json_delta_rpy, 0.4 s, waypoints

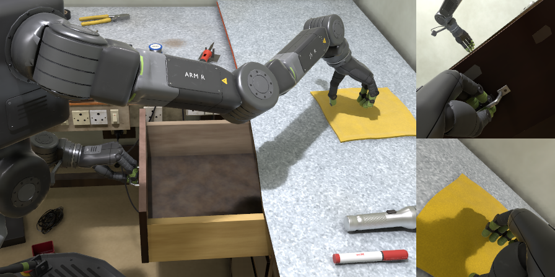R 698 -421 821, 0 0 -100, 75 -66 0, 58, tips 15 10 124, 21 83 125, 4 83 125, -12 84 122, -28 86 109. L 259 -92 651, 42 -49 -76, -54 55 -64, 0, tips 16 -49 121, 23 -54 125, 5 -47 122, -10 -43 56, -22 -42 51. Camera -378 -810 1487, 64 49 -60, 63 -78 4

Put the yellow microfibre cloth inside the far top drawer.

{"right": {"position": {"x": 1.4, "y": 0.6, "z": -7.8}, "rotation": {"roll": -0.1, "pitch": -0.1, "yaw": 0.0}, "thumb": {"thumb_x": -0.2, "thumb_y": 0.3, "thumb_z": 0.0}, "index": {"index_x": 0.0, "index_y": -0.1, "index_z": 0.1}, "middle": {"middle_x": 0.0, "middle_y": -0.4, "middle_z": 0.0}, "ring": {"ring_x": 0.0, "ring_y": -0.5, "ring_z": 0.0}, "little": {"little_x": -0.2, "little_y": 0.2, "little_z": -0.1}}, "left": {"position": {"x": -0.4, "y": 0.7, "z": 2.2}, "rotation": {"roll": -0.1, "pitch": -0.1, "yaw": 0.0}, "thumb": {"thumb_x": 5.8, "thumb_y": -33.2, "thumb_z": -22.7}, "index": {"index_x": -4.3, "index_y": 20.2, "index_z": -10.5}, "middle": {"middle_x": -0.9, "middle_y": 12.7, "middle_z": -8.8}, "ring": {"ring_x": -0.2, "ring_y": 0.3, "ring_z": 0.0}, "little": {"little_x": 0.5, "little_y": 0.3, "little_z": 0.2}}}
